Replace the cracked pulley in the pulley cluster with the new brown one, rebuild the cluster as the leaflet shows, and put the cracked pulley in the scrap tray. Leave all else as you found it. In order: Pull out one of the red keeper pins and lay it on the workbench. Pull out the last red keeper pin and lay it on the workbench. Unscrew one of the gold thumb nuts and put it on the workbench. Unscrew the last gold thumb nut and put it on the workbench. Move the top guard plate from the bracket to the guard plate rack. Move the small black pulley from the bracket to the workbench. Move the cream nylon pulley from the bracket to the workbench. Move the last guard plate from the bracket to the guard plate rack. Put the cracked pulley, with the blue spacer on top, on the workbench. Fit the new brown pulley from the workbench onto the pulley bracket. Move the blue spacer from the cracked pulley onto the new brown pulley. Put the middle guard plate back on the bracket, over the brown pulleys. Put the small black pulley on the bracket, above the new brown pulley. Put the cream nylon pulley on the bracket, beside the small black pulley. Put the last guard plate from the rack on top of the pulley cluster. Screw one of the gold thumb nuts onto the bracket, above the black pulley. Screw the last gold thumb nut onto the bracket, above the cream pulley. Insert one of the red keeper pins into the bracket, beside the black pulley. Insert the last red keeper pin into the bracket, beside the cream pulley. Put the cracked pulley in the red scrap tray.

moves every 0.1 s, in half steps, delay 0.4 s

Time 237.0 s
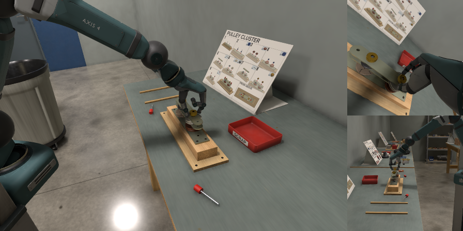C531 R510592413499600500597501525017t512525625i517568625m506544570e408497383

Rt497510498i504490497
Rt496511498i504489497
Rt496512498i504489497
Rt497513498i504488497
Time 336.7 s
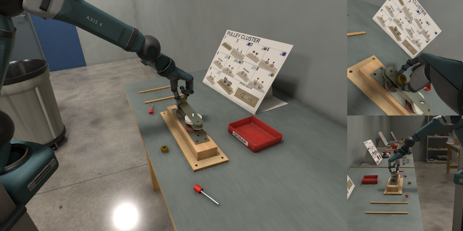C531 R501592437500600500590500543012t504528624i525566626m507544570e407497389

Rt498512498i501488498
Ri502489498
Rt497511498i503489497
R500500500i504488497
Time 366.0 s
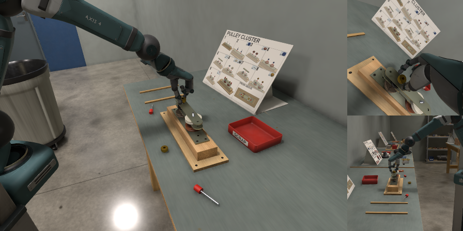C531 R501591437500600500591499542010t502530624i529564625m506544570e406497389

Rt498512498i502487497
hold
Rt497510498i503488497
Rt496511498
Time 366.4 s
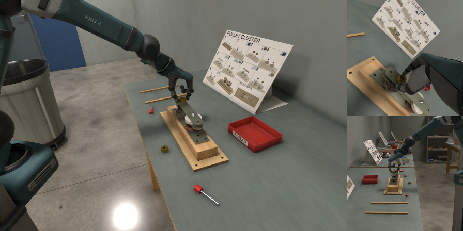C531 R501591437500600500591499542014t516527624i515566626m506544570e406497389

Rt496512497i505487496
Rt496513497i505487496
Rt496514497i504486496
Rt498514498i502486497
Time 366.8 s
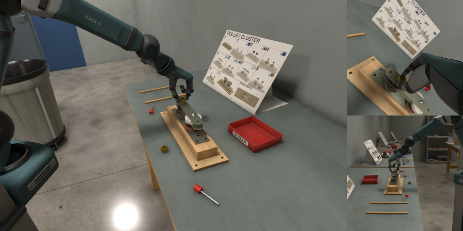C531 R501591437500600500591499542010t514529624i517565626m506544570e406497389

Rt500514499i501486497
Rt496503500i503497500
R502502499t496500500i504500500
Rt495498500i504502500
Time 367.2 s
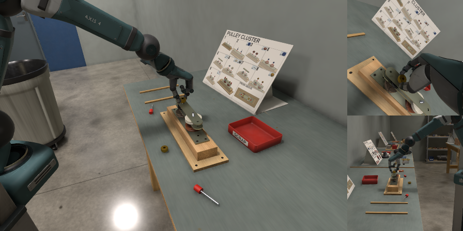C531 R501591437500600500591499542007t507531624i524562625m506544570e406497389

R501500502t498496500i501504500
Rt505493500i495507500
R498500501t513492500i488508500
Rt517493500i485506500
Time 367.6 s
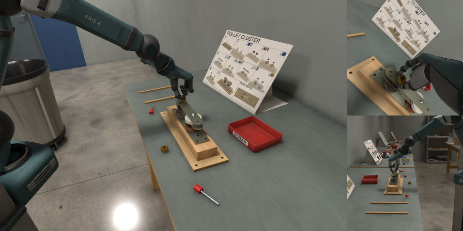C531 R501591437500600500591499542003t501534624i529559626m506544570e406497389

Rt513498499i489502499
Rt507505499i495495499
Rt502511498i500489498
Rt500513498i501486498
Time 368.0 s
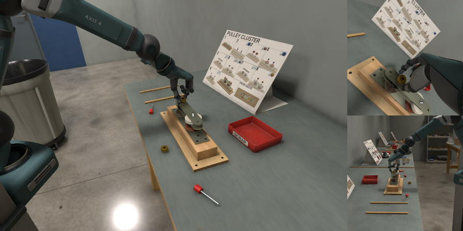C531 R501591437500600500591499542012t504528624i526566626m506544570e406497389

Rt497510498
Ri502488497
Rt496510497i504488496
Rt495511497i505487496
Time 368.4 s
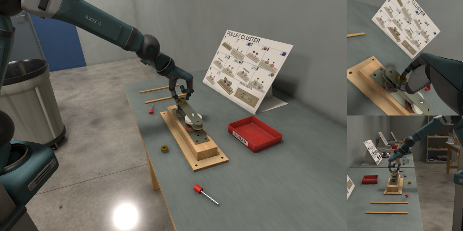C531 R501591437500600500591499542011t517529624i515566625m506544570e406497389

Rt494512497i505487496
R501500497t495513498i504487497
Rt496514498i503486496
Rt499515498i502486496
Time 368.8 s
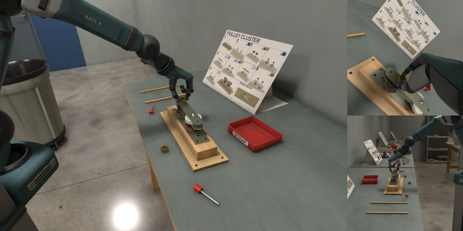C531 R501591437501600501591499542010t515529624i516564626m506544570e406497389

Rt500514498
Rt495502500i503498500
Rt494499500i504502500
Rt496497500i503503500
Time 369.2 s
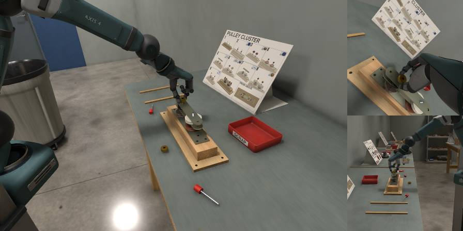C531 R501591437500600500591499542007t507531624i524562626m506544570e406497389

Rt502494500i498506500
R499500503t510492500i491508500
Rt516492500i485507500
Rt515496500i487503500
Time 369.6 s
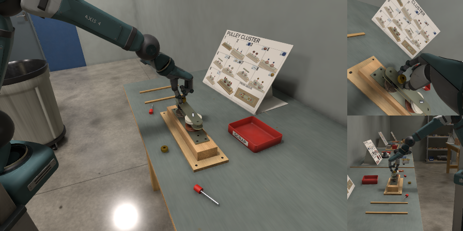C531 R501591437500600500591499542003t500534624i530559625m506544570e406497389

Rt509501499i493497500
Rt503509498i498491499
Rt501513498i501487498
Rt498511498i502488497
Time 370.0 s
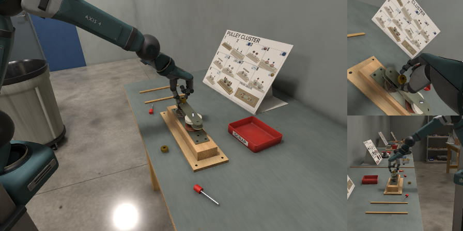C531 R501591437500600500591499542014t508527624i523567625m506544570e406497389

Ri502488497
Rt498510498
Rt497510497
Rt497511497i503488496
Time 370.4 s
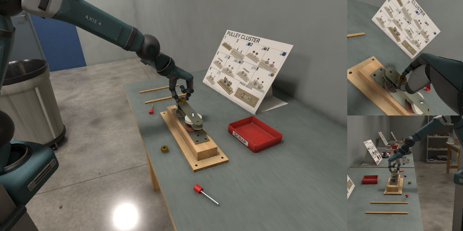C531 R501591437500600500591499542011t516529624i515565626m506544570e406497389

Rt496511497
R501500497i504488496
Rt497512497
hold
Rt497500500i501500500
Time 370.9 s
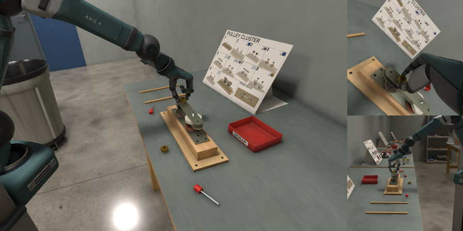C531 R501591437500600500591499542010t514529624i517564626m506544570e406497389

Rt497497500i502503500
Rt497496500i502504500
Rt500496500i500503500
R499500503t504496500i496503500
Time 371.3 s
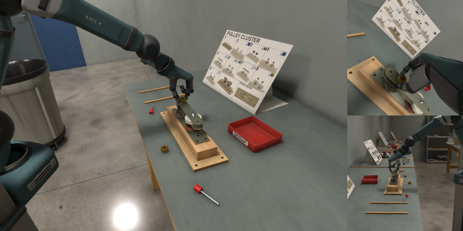C531 R501591437500600500591499542009t510530624i521563625m506544570e406497389

Rt508497500i493502500
Rt508499500i493501500
Rt505502500i496498500
Rt502508499i499492499
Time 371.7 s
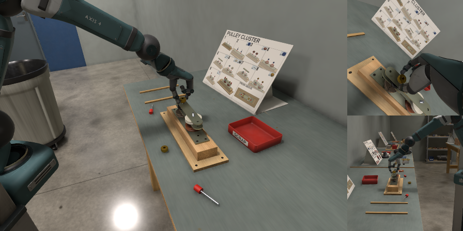C531 R501591437500600500591499542015t508526624i523567625m506544570e406497389

Rt501513498i501487498
Rt500513497i501487497
Rt498510498
Ri502489497
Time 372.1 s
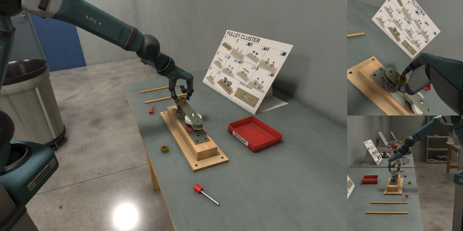C531 R501591437500600500591499542016t516525624i515568626m506544570e406497389

Rt498510498
hold
Rt498510497i502489497
R501500497
Rt497510497i502489497
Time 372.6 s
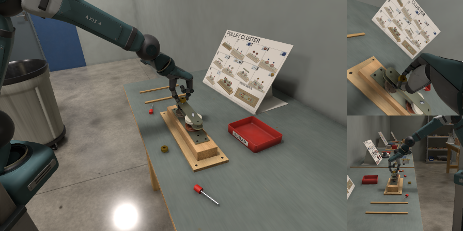C531 R501591438500600501591499542010t516529624i515564625m506544570e406497389

hold
hold
Rt500506499i501493498
Rt499499500i501500499
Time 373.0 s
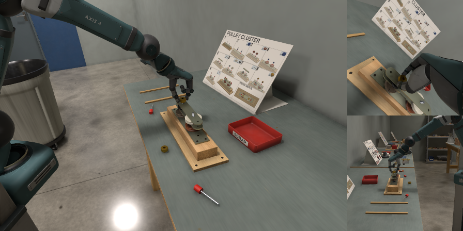C531 R501591437500600500591499542010t515529624i516564626m506544570e406497389

Rt498495500i501504500
Rt498495500i500504500
Rt499497500i499503500
R499500503t501498500i498501500
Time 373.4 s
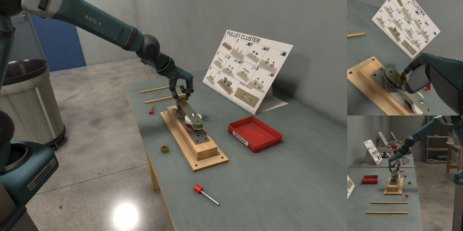C531 R501591437500600500591499542010t514529624i517564626m506544570e406497389

Rt502499500
Rt499500500i501500500
Rt500501500i500501500m500500502
Rt501500500i499501500
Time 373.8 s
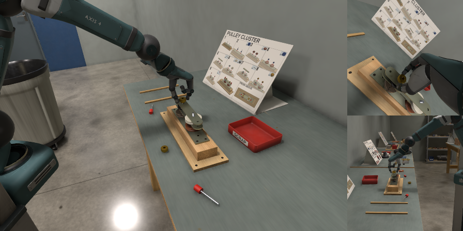C531 R501591437500600500591499542017t513524624i517568625m506544570e406497389

Rm500499504
Rt501504500i499496500
hold
Ri500495500
Rt500504500i500495500
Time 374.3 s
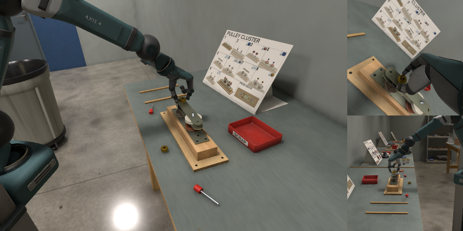C531 R501591437500600500591499542018t514524624i516570625m506544572e406497389

Rt500501500i500498499
Rt501504499i501494498m500500498
Rt501507498i501492497m500500497
Ri501492498
Rt501508498i501492498m500500497
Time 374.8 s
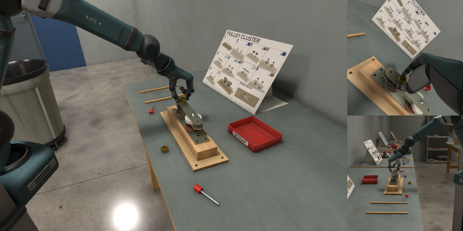C531 R501591437500600501591499542012t515528624i515565626m506543575e406497389

Rm500500497
Rt500508498i501491498m500500497
Rm500500497
Rm500500497
R499498498m500500497
hold
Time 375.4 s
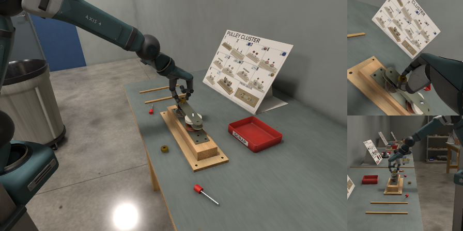C531 R501592437500600500591499542010t515529624i516565625m507544570e406497389

R499496498m500500497
Rt500509498i501490497
R500496500t501510498i502488497m500501498
R500494500
